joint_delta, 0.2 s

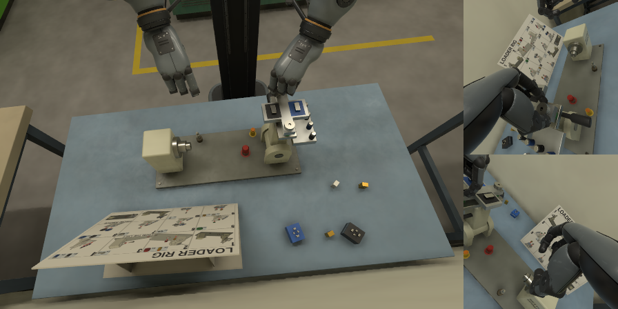R joints 89 92 -85 122 -101 51 -137, 500 -171 317, 0 0 -100, 97 26 0, 17, tips 17 23 107, 26 69 109, 6 44 75, -13 40 66. L joints 62 71 -65 131 64 -54 35, 511 65 278, 0 1 -100, -70 71 1, 9, tips 16 -27 123, 25 -62 125, 6 -45 63, -14 -43 56. Torso joints 690. Base. Camera 881 -75 752, -40 -1 -92, 10 99 -5

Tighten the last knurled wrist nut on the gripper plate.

R500499500498500500499499t500500500i500500500m500500499r500500500 L522493517432737539150491t502489498i499513496m500500500r500500500 B500500500
